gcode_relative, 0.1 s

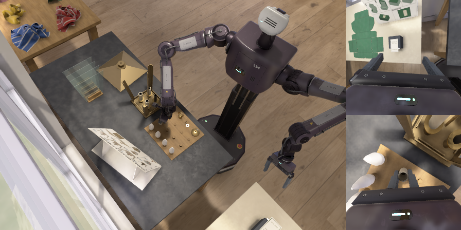R 441 -310 52, 11 -23 -97, -90 -43 0, 24. L 450 425 397, 41 22 -88, -27 -90 -35, 110. Base. Camera 1126 221 1725, -40 -26 -88, -64 77 7

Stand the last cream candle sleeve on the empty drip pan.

T1 G91 G1 X0.0 Y0.0 Z11.0 A0.0 B0.0 C0.0 S0.0
